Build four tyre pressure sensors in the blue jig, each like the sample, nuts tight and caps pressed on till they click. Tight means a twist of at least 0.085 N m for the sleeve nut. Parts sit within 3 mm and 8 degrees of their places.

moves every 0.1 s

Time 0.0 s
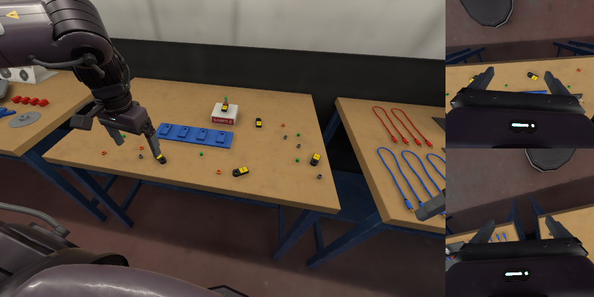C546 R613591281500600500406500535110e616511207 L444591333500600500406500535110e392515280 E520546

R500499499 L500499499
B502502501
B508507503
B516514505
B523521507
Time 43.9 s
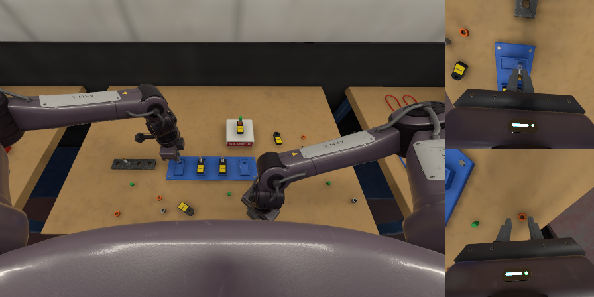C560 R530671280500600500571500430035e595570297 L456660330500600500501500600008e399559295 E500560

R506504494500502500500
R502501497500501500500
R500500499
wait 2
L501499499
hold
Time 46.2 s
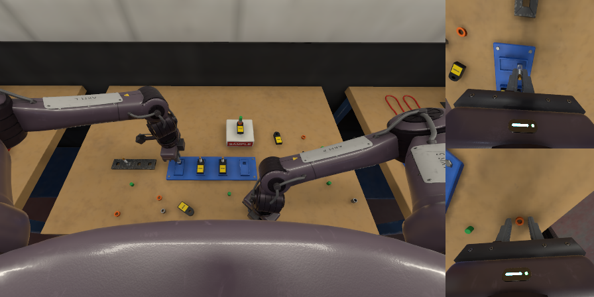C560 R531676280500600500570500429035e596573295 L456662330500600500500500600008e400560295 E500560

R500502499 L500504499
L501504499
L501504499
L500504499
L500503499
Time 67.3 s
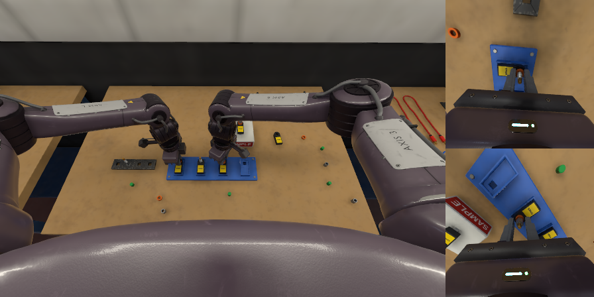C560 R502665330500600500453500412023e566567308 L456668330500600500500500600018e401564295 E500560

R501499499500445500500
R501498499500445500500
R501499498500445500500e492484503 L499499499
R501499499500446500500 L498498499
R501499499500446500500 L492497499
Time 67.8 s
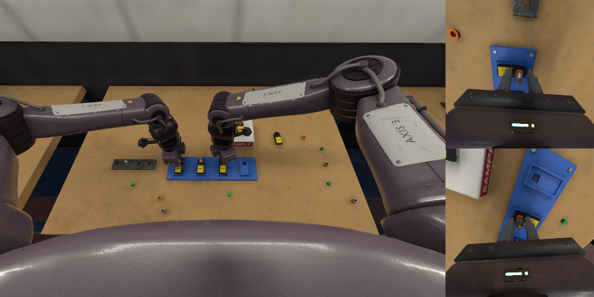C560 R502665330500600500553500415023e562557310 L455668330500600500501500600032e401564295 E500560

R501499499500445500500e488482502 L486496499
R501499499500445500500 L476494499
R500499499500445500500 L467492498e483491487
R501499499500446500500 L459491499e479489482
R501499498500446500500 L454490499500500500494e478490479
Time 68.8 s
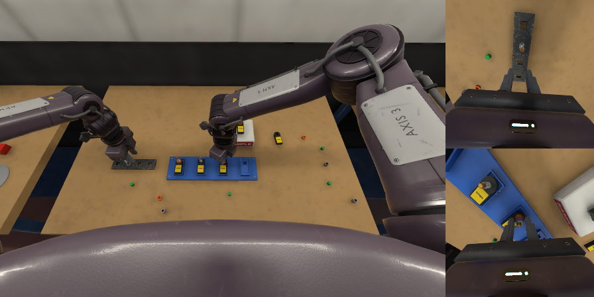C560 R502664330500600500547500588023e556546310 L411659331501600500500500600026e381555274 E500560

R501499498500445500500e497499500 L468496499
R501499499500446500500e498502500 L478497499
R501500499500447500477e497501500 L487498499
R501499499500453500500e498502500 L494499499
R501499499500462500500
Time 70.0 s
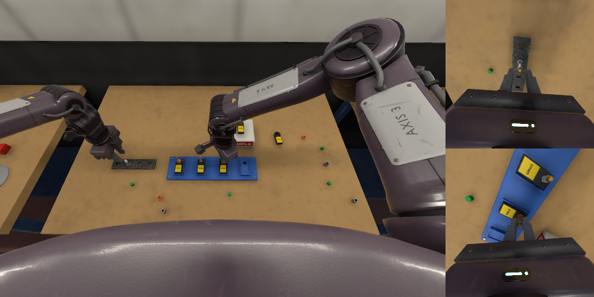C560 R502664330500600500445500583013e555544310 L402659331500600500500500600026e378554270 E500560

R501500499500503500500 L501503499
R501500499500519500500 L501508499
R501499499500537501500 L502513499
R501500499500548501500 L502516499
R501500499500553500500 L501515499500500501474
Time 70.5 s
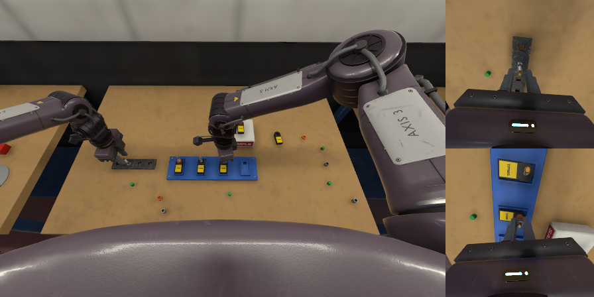C560 R502664330500600500490500600013e559549310 L402664331500600500500500600026e380556272 E500560

R501500499500554500500 L501511498
R501500499501555500500 L500505499501500500500
R501499499501555500500 L500501499
R501499499501555500500
R501500499500555500500
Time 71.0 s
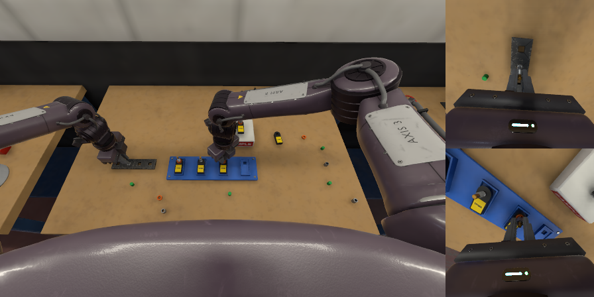C560 R502664330500600500581500558013e564559309 L402668331500600500501500600008e380557272 E500560

R501500500500554500500
R501500500500555500500
R501500499501551500500e501512497
R502499499501531500500
R502499499500511500500
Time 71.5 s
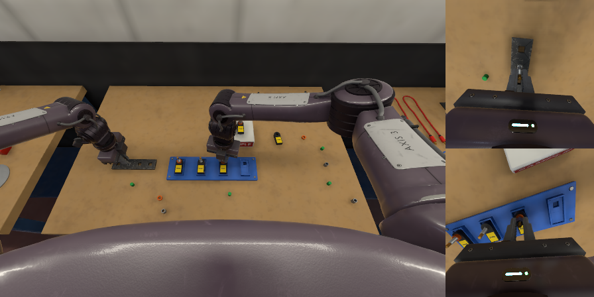C560 R502665330500600500596500474013e567567308 L402669331500600500500500600008e380558273 E500560

hold
hold
R501500499501522499500
R501500499501546499500
R502499499500554500500e499506499
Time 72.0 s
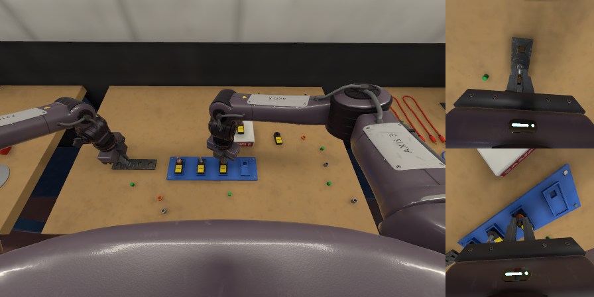C560 R502665330500600500581500441013e567570307 L402668331500600500501500600008e380558273 E500560

R502499499500555500500e499500500
R502500499500555500500e496499501
R502500499500555500500e496498501
R502499499500555500500e497502500
R502500499500554499500e496502500
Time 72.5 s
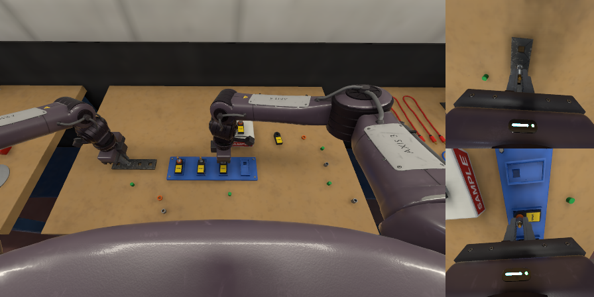C560 R502665330499600500489500401013e568570307 L402668331500600500501500600008e380558272 E500560

R502500499500555499500e496501500
R502500499500555500500e496499501
R502500498500555500500e498500500
R502500498500554500500e496499501
R501500498500547500500
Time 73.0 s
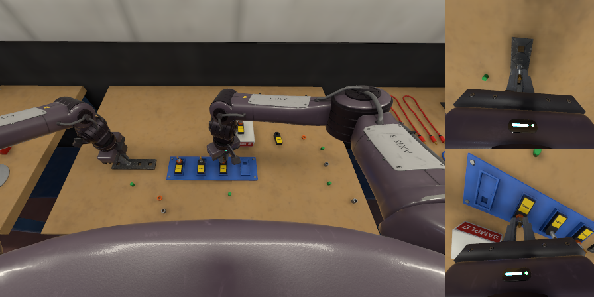C560 R502665330500600500409500459013e567569307 L402668331500600500501500600008e380558272 E500560

R501500498499538500514
R501499498499521500510
R501499498500502500500
R501500498500480500500
R501499499500463500500e495488504
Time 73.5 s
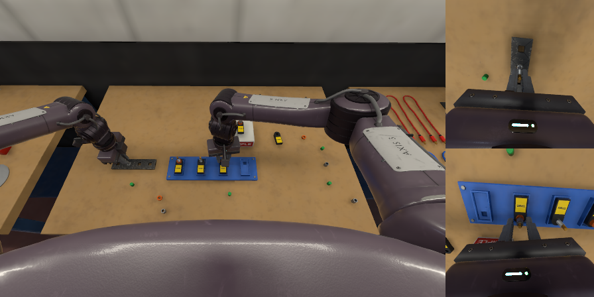C560 R502665330500600500402500480027e567571307 L402668331500600500501500600008e380557272 E500560

R501499499500452500500
R500499500500447500500
R500499499500446500500
R501499499500446500500e492482504
R502499499500445500500
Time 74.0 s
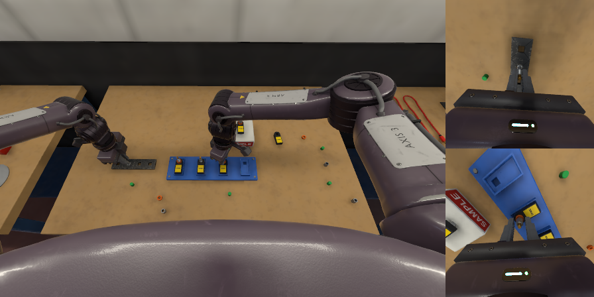C560 R502665330500600500462500407023e565563309 L402668331500600500500500600008e380557272 E500560

R501499499500445500500
R501499498500445500500
R501499499500445500500e490484502
R501499499500445500500
R501499499500445500500
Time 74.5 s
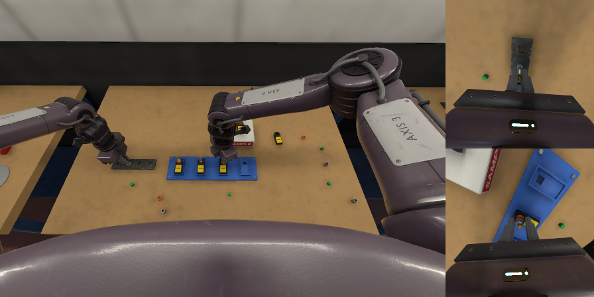C560 R502665330500600500562500421023e561554310 L402668331500600500501500600008e380557272 E500560

R501500499500446500500e486482502
R501500499500446500500
R501499499500445500500e490487500
R501499498500445500500e496496500
R501499499500446500500e498501500
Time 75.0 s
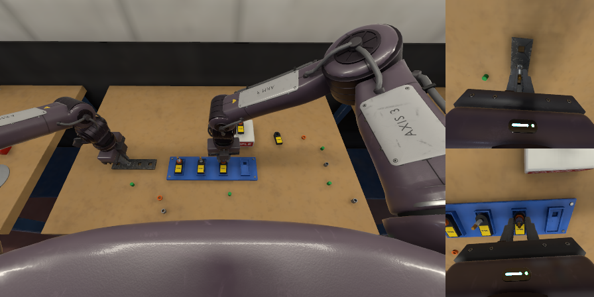C560 R502665330500600500599500514023e556546310 L402668331500600500501500600008e380558272 E500560

R502499500500445500500e499502500
R502499499500445500500e500503500
R501499499499445500500e498503500
R501500499499446500500e496500500
R501499499500445500500e497499500
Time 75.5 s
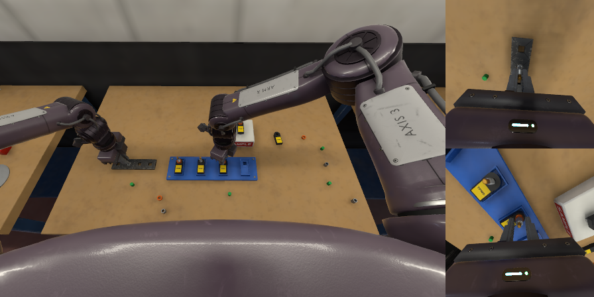C560 R502665331500600500538500593023e556546310 L402668331500600500500500600008e380558272 E500560

R501499498500445500500e498500500
R501499499500447501477e499499500
R501500499500453501500e499501500
R501499499500463500500e498502500
R501499499500479500500
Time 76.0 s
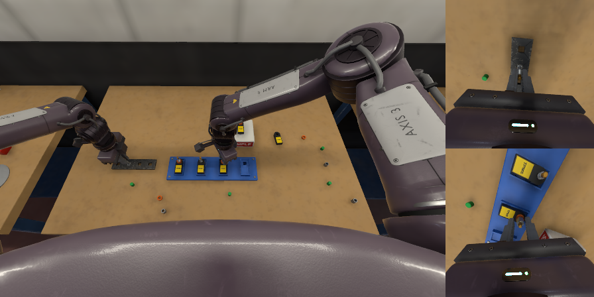C560 R502665330500600500450500587023e556546310 L402668331500600500501500600008e380558272 E500560

R501499499500497500500
R501500499500519500500
R501500499500537500500
R501500499500548500500
R501500499500549500500
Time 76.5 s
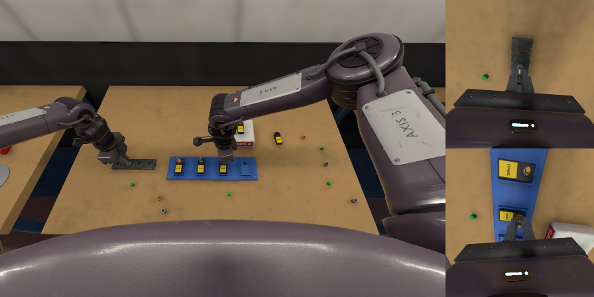C560 R502665330500600500490500599013e559550310 L402668331500600500501500600008e380558272 E500560

R501500499500531500500
R501500499501511500500
hold
R501500499500500500500
hold
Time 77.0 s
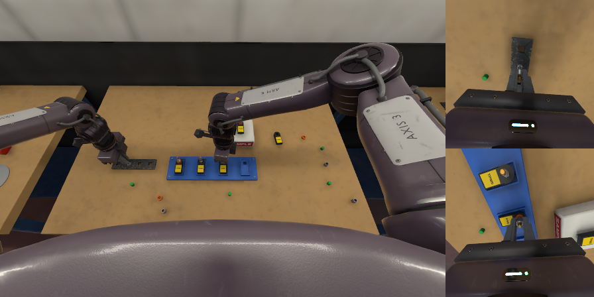C560 R502665330500600500518500598013e560553310 L402668331500600500501500600008e380558273 E500560

hold
R501500499500523500500
R501500499501546500500
R501500499501554500500
R501500499500555500500
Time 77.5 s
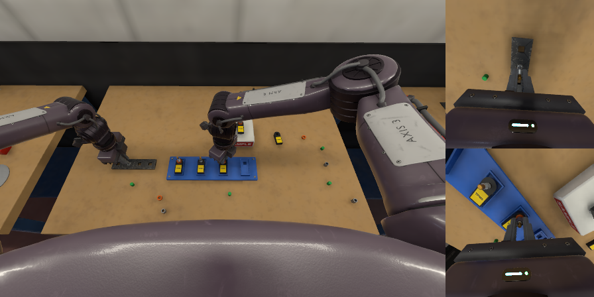C560 R502665330500600500567500574013e563558310 L402668331500600500501500600008e380557272 E500560

R501500499500555500500
R501500500501555500500
R501500500501555500500
R501500499501555500500
R501500499501555500500e501511497
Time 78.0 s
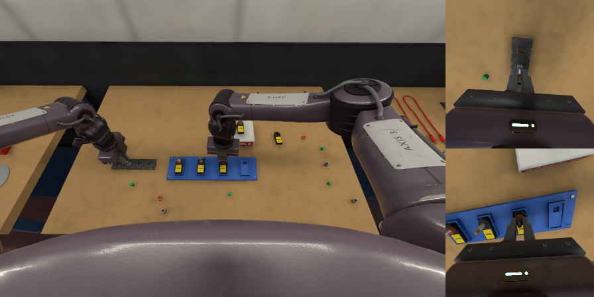C560 R502665330500600500598500479013e567568308 L402668331500600500501500600008e380558273 E500560

R502500500500555500500
R502500500500555500500e498505499
R502500499500555500500e497499501
R502500499500554500500e497499501
R502500499500554499500e495498501
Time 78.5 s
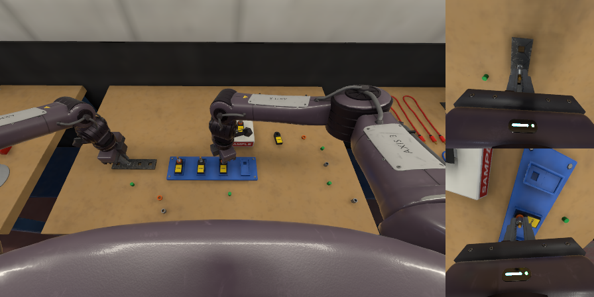C560 R502665331499600500531500405013e568570307 L402668331500600500501500600008e380557273 E500560

R502500499500555499500
R502500499500555500500e497502500
R502500498500555500500e497499501
R502500498500555499500e495499501
R502500498500555499500e495499501
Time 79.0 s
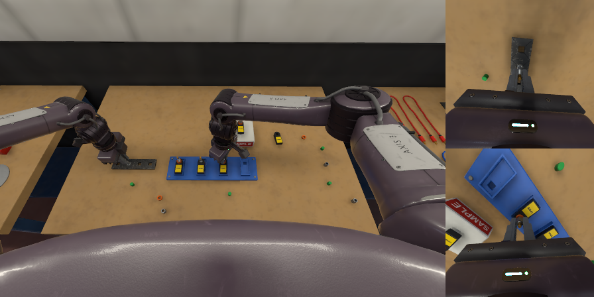C560 R502665331500600500433500426013e567570307 L402668331500600500501500600008e380557272 E500560

R502500498500553500500e498500500
R502500498500547500500
R501500498500538500515
R501500498500521500510
R501500498500502500500
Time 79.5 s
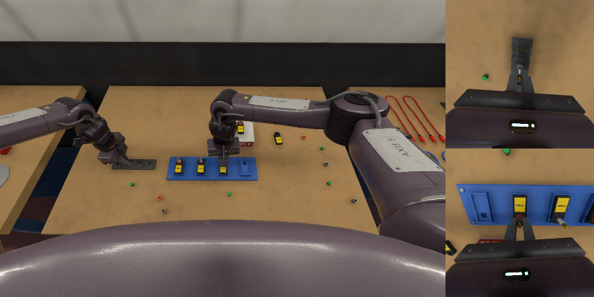C560 R502665330500600500400500492013e568573306 L402668331500600500501500600008e380558272 E500560

R501500498499480500500
R501500498499462500500e494489504
R501500498500452500500
R501500498500447500500
R501500499500445499500e493485504
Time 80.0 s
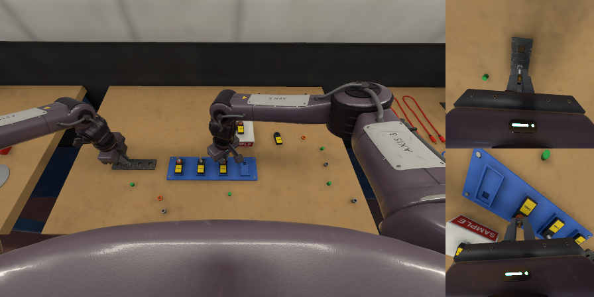C560 R502665330500600500428500431013e567568308 L402668331500600500501500600008e380558272 E500560

R502500499500445499500
R501498500500445500500
R500498499500445500500e492482503
R501499498500445500500
R501499499500446500500
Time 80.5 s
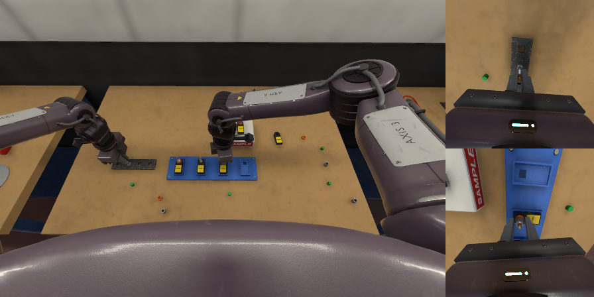C560 R502665330500600500525500403023e563558310 L402668331500600500501500600008e380557272 E500560

R501500499500446500500e488483502
R501499499500445500500
R501499499500445500500
R501499499500445500500
R502499499500445500500
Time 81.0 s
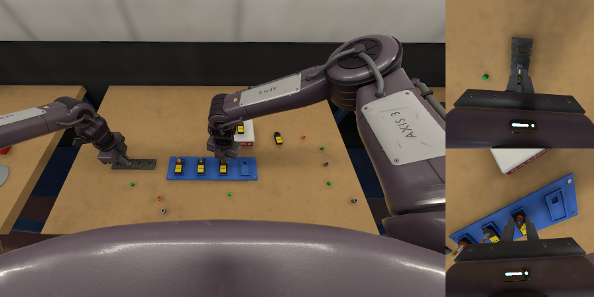C560 R502665330500600500596500473023e557549310 L402668331500600500501500600008e380557272 E500560

R502499499500446500500e493491500
R501499499500446500500e497499500
R501500499500445500500e499504500
R501500499499445500500e498504500
R501499499499445500500e497501500
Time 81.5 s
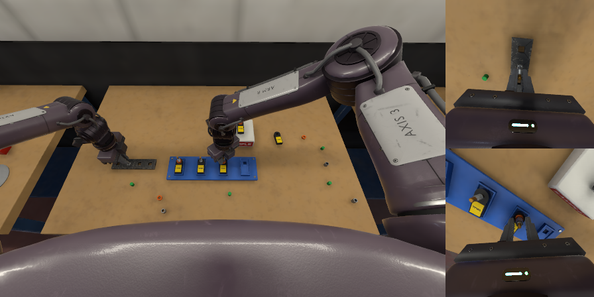C560 R502665330501600500572500569023e556547310 L402668331500600500501500600008e380557272 E500560

R501499499500445501500e498497500
R501499499500446501500e499500500
R501499499500446500500e498502500
R501500499500449500500e497502500
R501500499500468500500e498503500
